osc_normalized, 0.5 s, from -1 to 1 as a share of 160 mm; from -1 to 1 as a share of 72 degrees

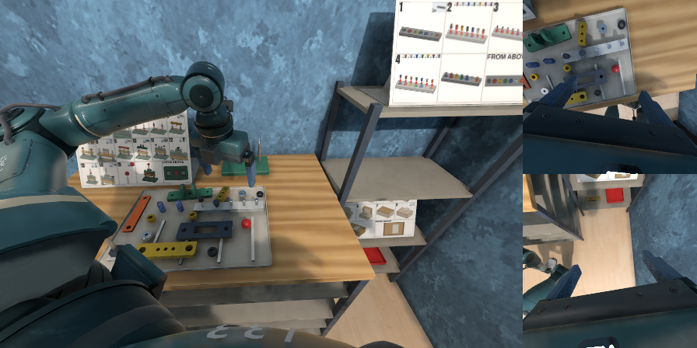R 409 -355 984, 38 10 -92, 63 -75 18, 110. L 365 301 1036, 17 3 -99, 17 -99 0, 110. Base. Head 32 38. Camera 103 46 1321, 67 42 -62, 53 -85 0

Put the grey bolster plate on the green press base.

[-0.536, -0.107, -0.019, -0.022, 0.237, -0.169, -1.00, 0.000, 0.000, 0.000, 0.000, 0.000, 0.000, -0.99, 0.000, 0.000, 0.000, 0.000, 0.000]
